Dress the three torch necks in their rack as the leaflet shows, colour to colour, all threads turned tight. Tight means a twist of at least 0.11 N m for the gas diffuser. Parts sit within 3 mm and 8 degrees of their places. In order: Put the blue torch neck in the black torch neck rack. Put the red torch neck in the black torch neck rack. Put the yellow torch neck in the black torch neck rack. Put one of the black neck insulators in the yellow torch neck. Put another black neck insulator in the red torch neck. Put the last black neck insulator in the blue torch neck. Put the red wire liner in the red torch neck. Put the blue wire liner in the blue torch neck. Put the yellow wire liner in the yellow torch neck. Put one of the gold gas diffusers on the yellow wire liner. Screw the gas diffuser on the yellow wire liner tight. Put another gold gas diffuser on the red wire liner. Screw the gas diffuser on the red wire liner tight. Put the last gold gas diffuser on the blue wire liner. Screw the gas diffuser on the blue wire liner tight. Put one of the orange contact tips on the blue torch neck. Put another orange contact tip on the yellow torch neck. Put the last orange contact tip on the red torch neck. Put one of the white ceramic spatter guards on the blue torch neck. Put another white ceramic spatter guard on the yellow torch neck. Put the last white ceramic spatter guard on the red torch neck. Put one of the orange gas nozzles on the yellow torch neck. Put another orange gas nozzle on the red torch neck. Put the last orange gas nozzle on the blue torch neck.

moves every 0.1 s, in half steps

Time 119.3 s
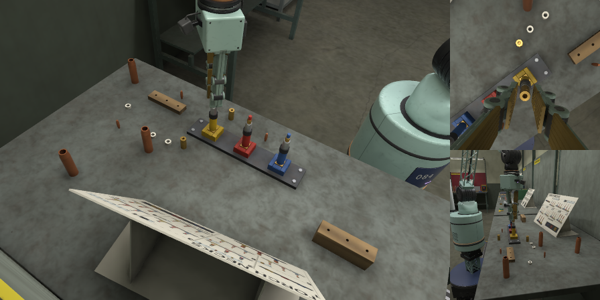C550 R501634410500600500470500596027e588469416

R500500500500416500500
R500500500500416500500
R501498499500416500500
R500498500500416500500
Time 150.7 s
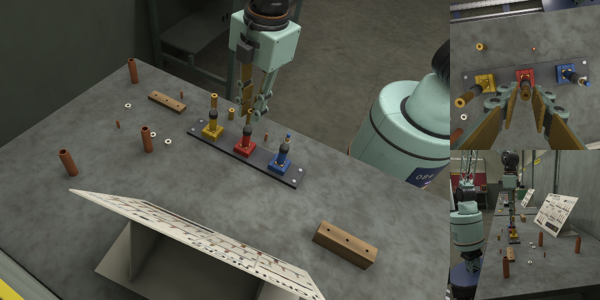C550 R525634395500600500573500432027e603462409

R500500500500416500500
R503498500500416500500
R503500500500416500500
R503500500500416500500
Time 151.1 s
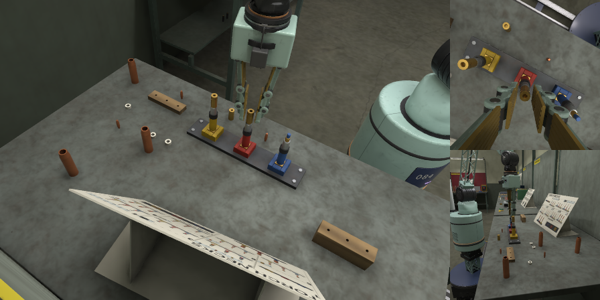C550 R525634395500600500599500486027e603462409

R500500500500416500500
R499500501500416500500
R499500501500416500500
R499500499500416500500
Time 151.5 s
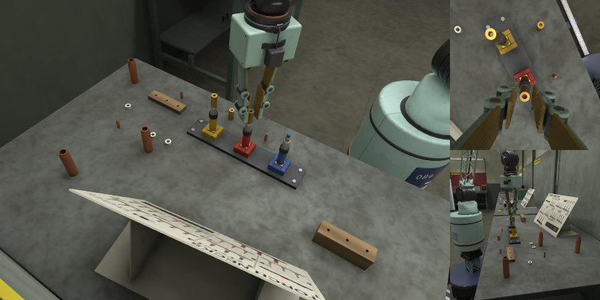C550 R525634396500600500590500545027e603462410

R500500500500416500500
R500500500500416500500
R500500500500416500500
R499498499500416500500
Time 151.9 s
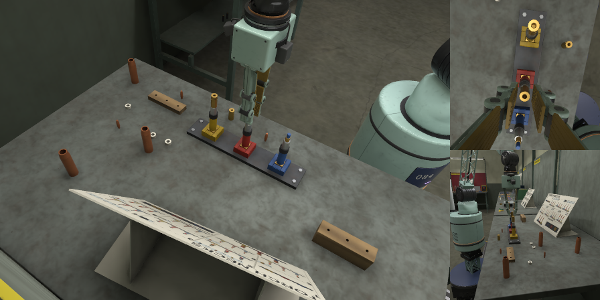C550 R525634395500600500548500588027e603462410

R500500500500416500500
R500500500500416500500
R500500500500416500500
R500498500501416501500
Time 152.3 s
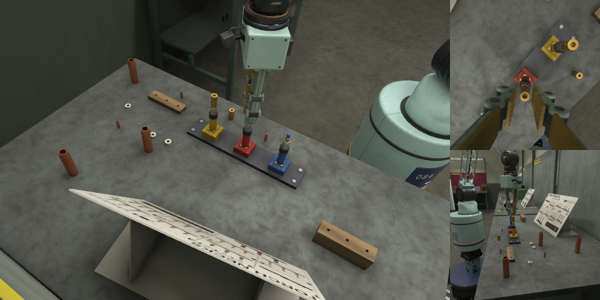C550 R524634395500600500489500599027e603462409

R500500500500416500500
R501500499500416500500
R500500500500416500500
R501498499500416500500
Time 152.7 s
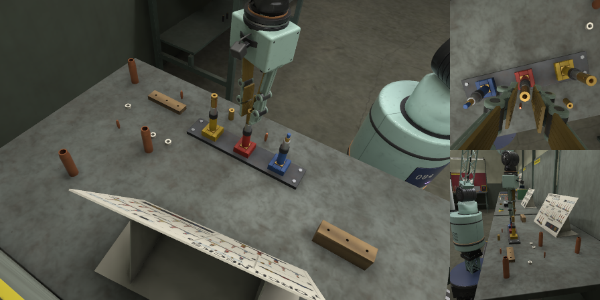C550 R524634395500600500435500576027e603462409

R500500500500416500500
R500500500500416500500
R501500501500416500500
R500498503500416500500
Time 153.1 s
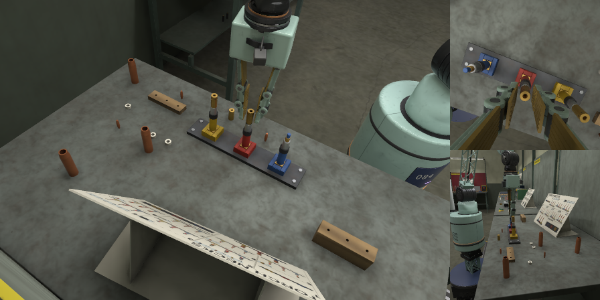C550 R525634395500600500403500525027e603462409

R499500501500416500500
R500500500500418500500
R501500499500418500500
R500500500500416500500
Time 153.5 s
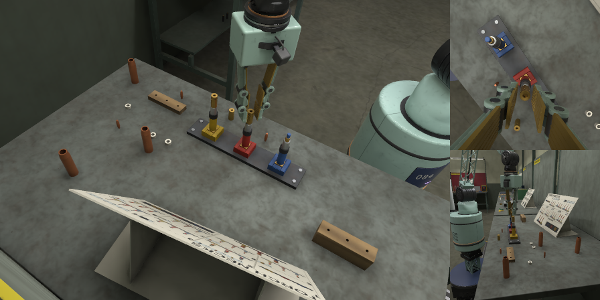C550 R525634395500600500406500466027e603462409

R500500500500416500500
R499500501500416500500
R501500501500416500500
R501500501499416501500
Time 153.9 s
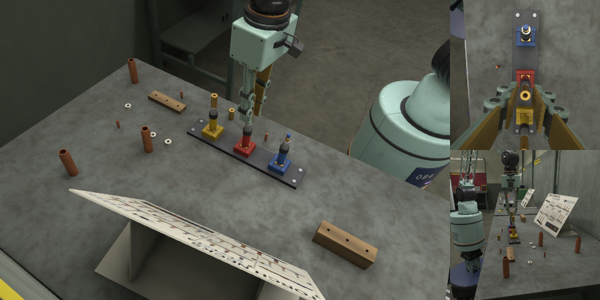C550 R525634395500600500443500418027e603462409

R500500500500416500500
R499500501500416500500
R499500499500434500473
R501500501500466500500
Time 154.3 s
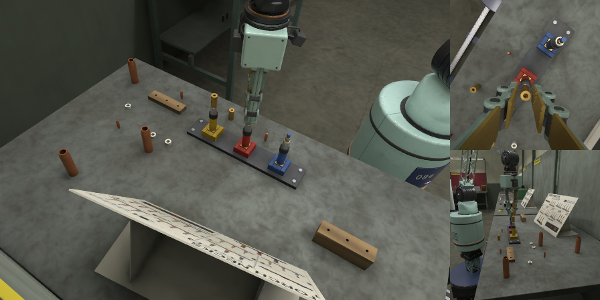C550 R525634395500600500496500400027e603462409

hold
hold
hold
hold
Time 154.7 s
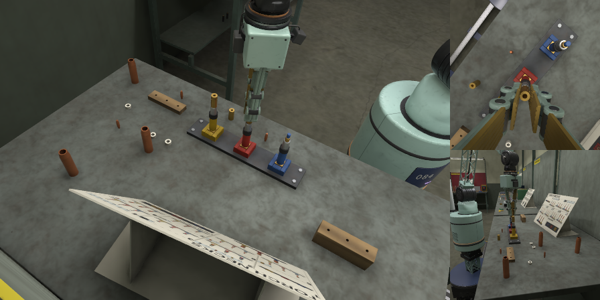C550 R525634395500600500500500400016e603462410

R500502500500520500500
R500502500500552500500
R499502499500576500500
R499502499500586500500
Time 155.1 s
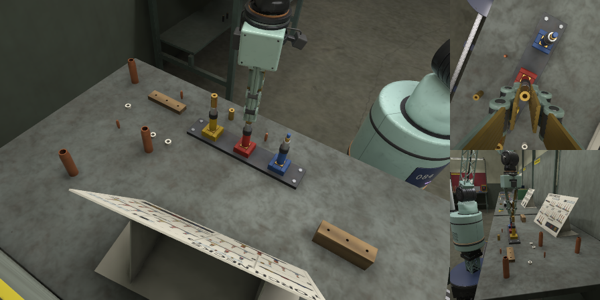C550 R525634395500600500469500405016e603462409

R499502499500588500500
R500502500500588500500
R500502500499586501500
R500504500499586501500
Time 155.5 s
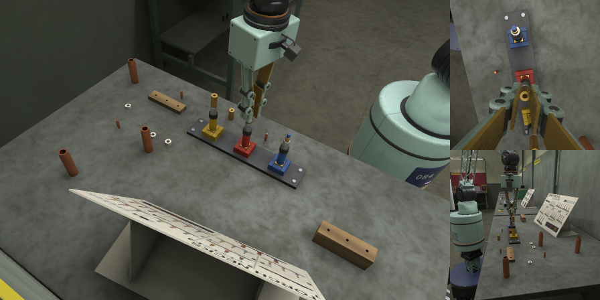C550 R525634395500600500419500441016e603462409

R500504500500586500500
R500502500500588500500
R500502500500586500500
R500502500500586500500
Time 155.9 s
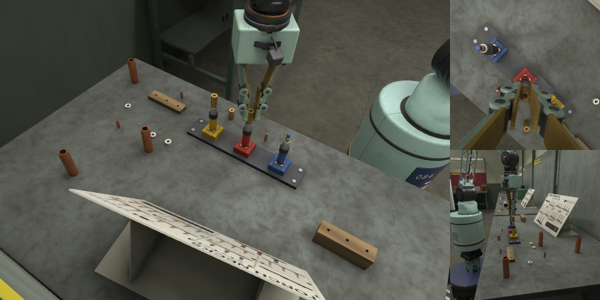C550 R525634395500600500400500499016e603462409

R500502500500586500500
R500502500500586500500
R501502501500586500500
R501502501500586500500
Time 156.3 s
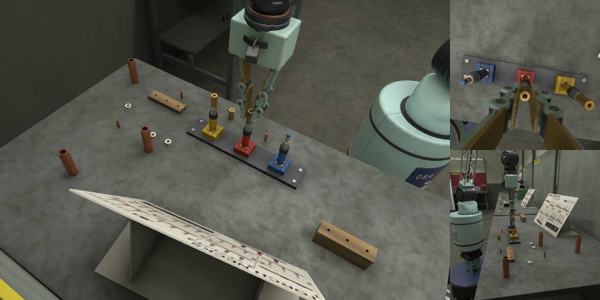C550 R525634395500600500414500551016e603462410

R501502501500588500500
R500502500500586500500
R500502500501586499500
R500502500501586499500
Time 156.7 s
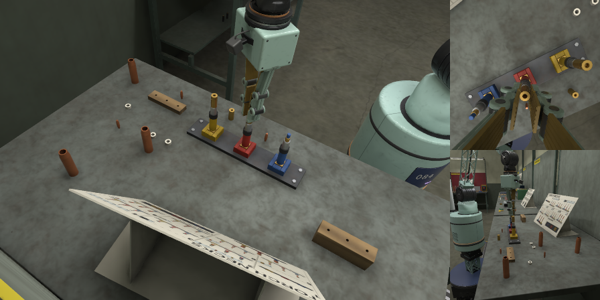C550 R525634395500600500467500595016e603462410

R500502500500586500500
R500502500500586500500
R500502500500586500500
R500502500500586500500
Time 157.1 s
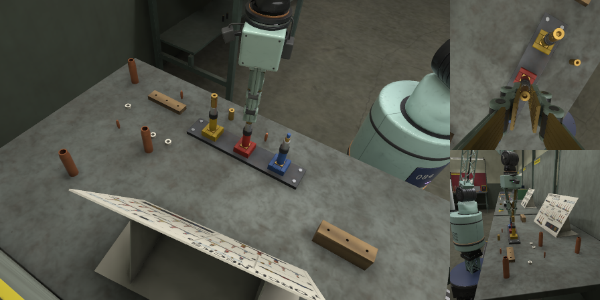C550 R525634395500600500521500598016e603462410

R500502500500588500500
R500502500500588500500
R500502500500586500500
R500502500500586500500
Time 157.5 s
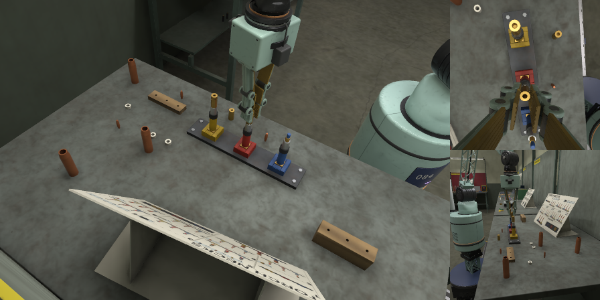C550 R525634395500600500579500561016e603462409

R500502500500586500500
R500502500500586500500
R500502500500586500500
R499504501500586500500
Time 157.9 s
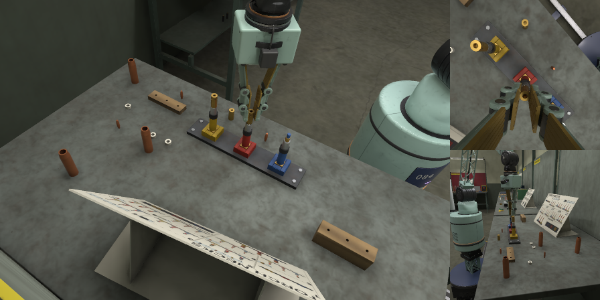C550 R525634395500600500600500503016e603462409

R499504501500586500500
R499504501500586500500
R500504500500588500500
R500504500500588500500
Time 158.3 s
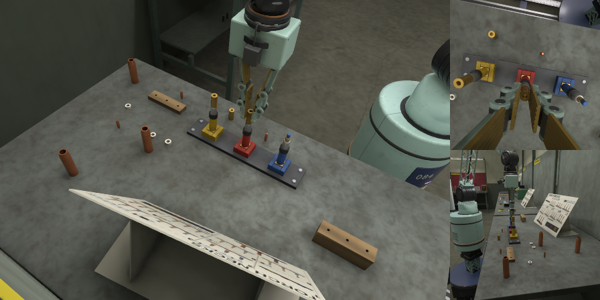C550 R525634395500600500583500444016e603462410

R500504500500586500500
R499502499500586500500
R499502499500568500500
R499502499500534500500
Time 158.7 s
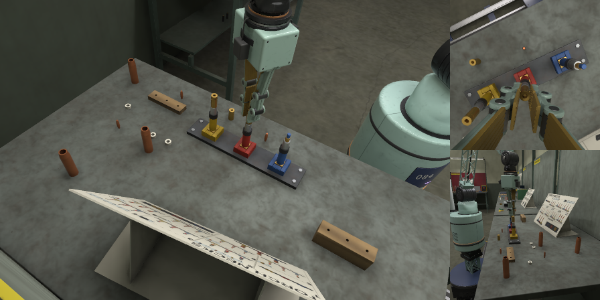C550 R525634395500600500539500408016e603462409

hold
R500502500500500500500
hold
hold
R500502500500498500515
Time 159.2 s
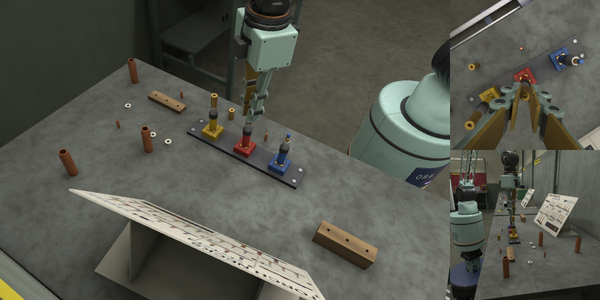C550 R525634395500600500535500406016e603462409

R500502500500498500511
hold
hold
R500500500500482500500
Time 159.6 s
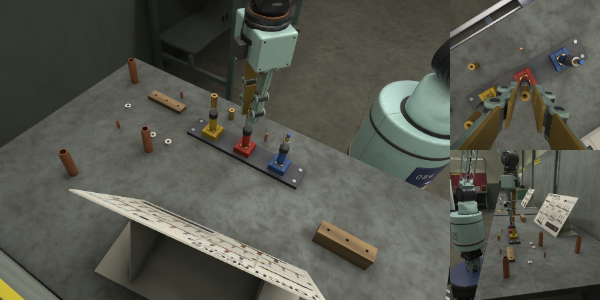C550 R525634395500600500536500407027e603462409

R500500500500450500500
R500500500500424500500
R500500500500416500500
R500500500500416500500
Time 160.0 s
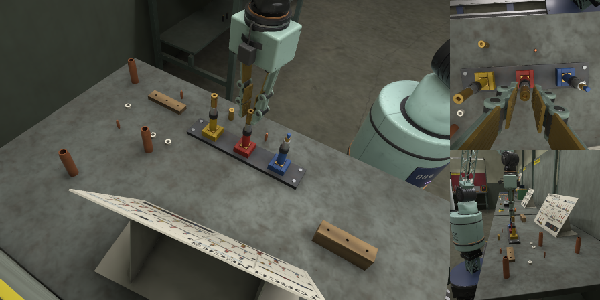C550 R525634395500600500578500437027e603462409

R499500501500416500500
R499500501500416500500
R499500501500416500500
R500500500500416500500
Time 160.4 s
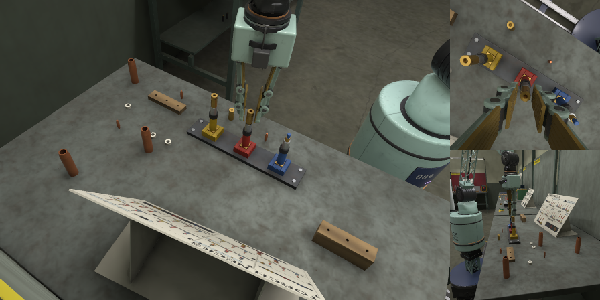C550 R525634396500600500600500493027e603462409

R501500499500416500500
R501500499500416500500
R500500500500416500500
R500500500500416500500
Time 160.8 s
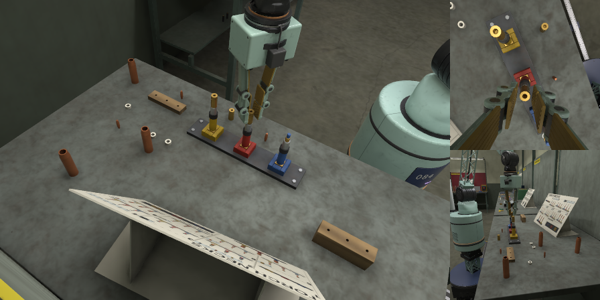C550 R525634395500600500586500551027e603462409

R500500500500416500500
R500500500500416500500
R499500501500416500500
R499500501500416500500
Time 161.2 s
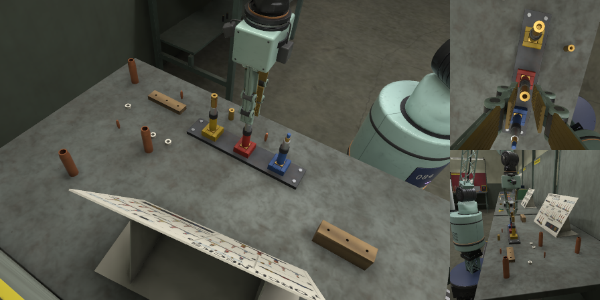C550 R524634395500600500542500591027e603462409

R501498501500416500500
R501498501500416500500
R500500500500416500500
R499500499500416500500
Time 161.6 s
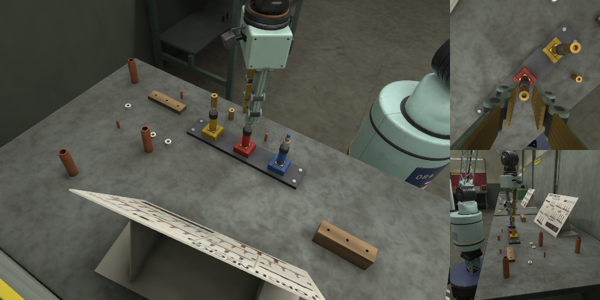C550 R524634395500600500482500598027e603462410

R500500497500416500500
R501500499501416501500
R500500500501416501500
R500500500500416500500
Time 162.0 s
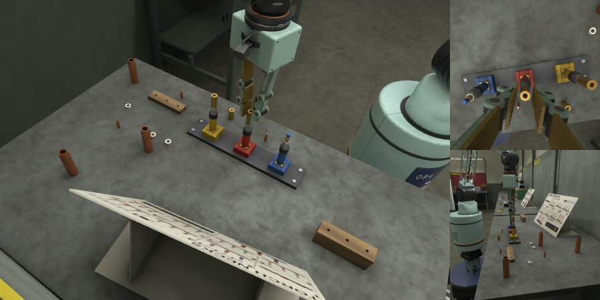C550 R525634395500600500429500571027e603462409

R500500500500416500500
R500500500500416500500
R500500500500416500500
R499500501500416500500
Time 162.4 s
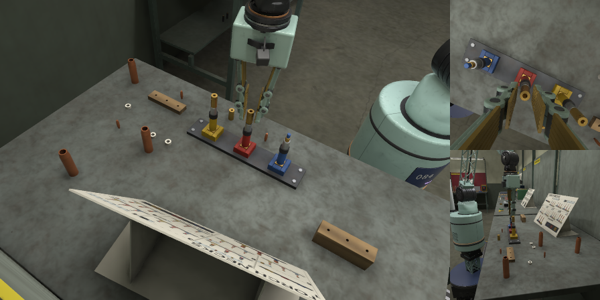C550 R525634395500600500402500518027e603462409

R500500500500416500500
R501500501500416500500
R501500501500416500500
R500502500500416500500
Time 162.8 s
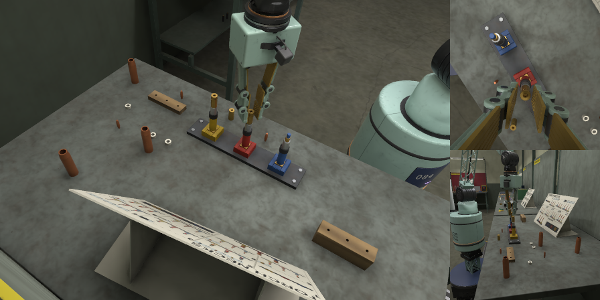C550 R525634395500600500409500458027e603462410

R500500500500416500500
R500500500500416500500
R500500500500416500500
R500500500500416500500
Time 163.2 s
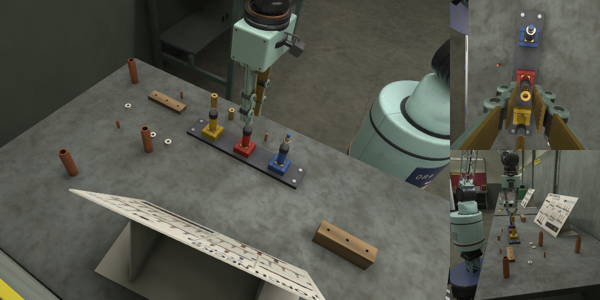C550 R525634395500600500449500414027e603462409

R500500500500416500500
R501500499500416500500
R501500499500434500473
R500500500500466500500
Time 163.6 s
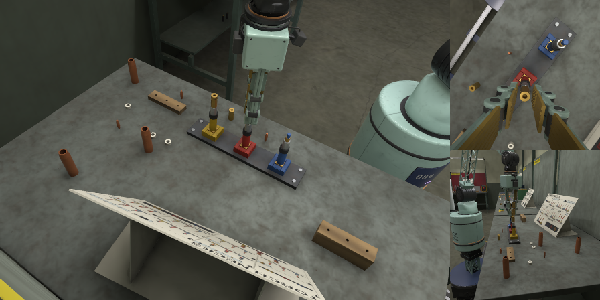C550 R525634395500600500499500400027e603462409

hold
hold
hold
hold
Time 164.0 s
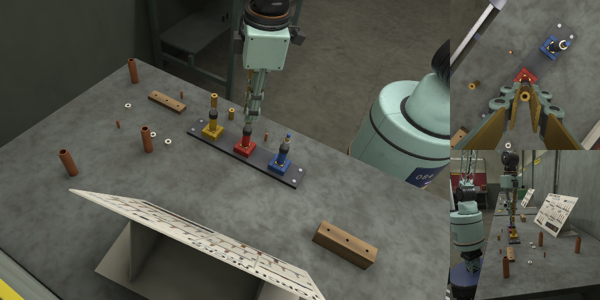C550 R525634395500600500499500400017e603462409

R500500500500518500500
R499502499500552500500
R499502499500578500500
R500502500500586500500
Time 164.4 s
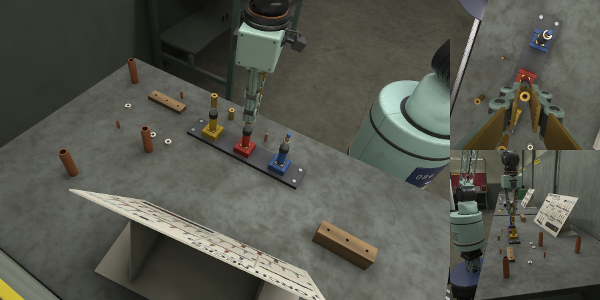C550 R525634395501600500461500408016e602462409

R500502500499586501500
R499502501499586501500
R499502501500588500500
R499502501500586500500
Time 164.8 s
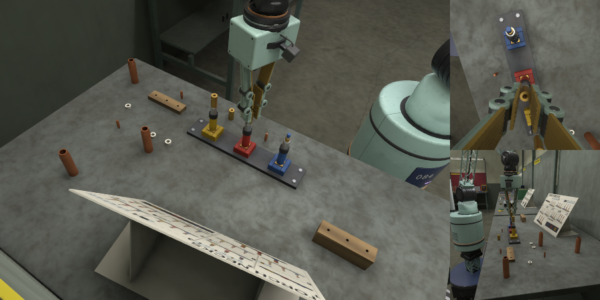C550 R525634395500600499415500448016e603462410

R500502500501586501500
R500502500501586501500
R500502500500586500500
R499502501500586500500
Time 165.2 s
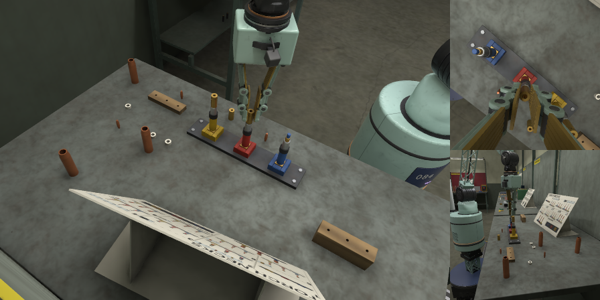C550 R525634395500600500400500507016e603462409

R499502501500586500500
R500502500500586500500
R500502500500586500500
R500502500500588500500
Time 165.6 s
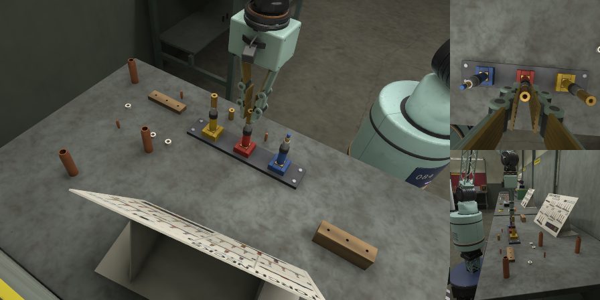C550 R524634395500600500423500564016e603462410

R500502500501586499500
R501502501500586500500
R501502501500586500500
R501502501500586500500
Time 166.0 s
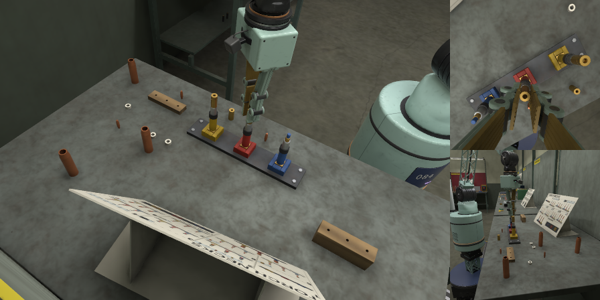C550 R525634395500600499475500597016e603462410

R500502500501586499500
R500502500501586499500
R500504500500586500500
R500504500500588500500
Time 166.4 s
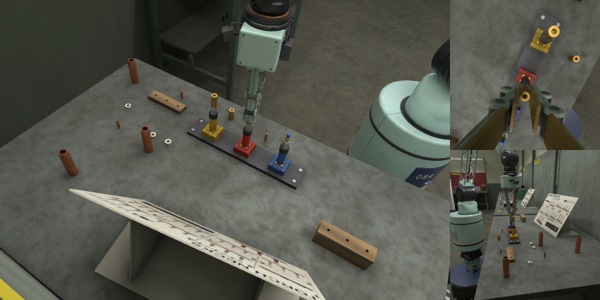C550 R525634396500600500536500593016e603462410

R499504499500588500500
R499502499500586500500
R500502500500586500500
R500502500500586500500
